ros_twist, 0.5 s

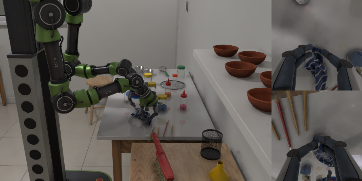R 472 -28 40, -1 14 -99, -100 -1 1, 0, tips 0 -4 142, 12 7 144, -12 7 145. L 402 168 37, 0 -1 -100, 98 22 0, 23, tips 0 21 146, 12 -19 147, -12 -19 147. Base. Camera 507 -1347 728, -7 93 -37, 100 7 -1

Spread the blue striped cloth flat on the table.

right_twist: {linear: {x: 0.000, y: 0.000, z: 0.000}, angular: {x: 0.00, y: 0.00, z: 0.00}}
right_gripper: {position: 0.000}
right_thumb: {thumb_x: 0.000, thumb_y: 0.000, thumb_z: 0.000}
right_index: {index_x: 0.000, index_y: 0.000, index_z: 0.000}
right_middle: {middle_x: 0.000, middle_y: 0.000, middle_z: 0.000}
left_twist: {linear: {x: -0.011, y: 0.004, z: 0.044}, angular: {x: 0.00, y: 0.00, z: 0.00}}
left_gripper: {position: 0.031}
left_thumb: {thumb_x: 0.000, thumb_y: 0.009, thumb_z: 0.000}
left_index: {index_x: 0.000, index_y: -0.009, index_z: 0.000}
left_middle: {middle_x: 0.000, middle_y: -0.009, middle_z: 0.000}
cmd_vel: {linear: {x: 0.000, y: 0.000}, angular: {z: 0.000}}
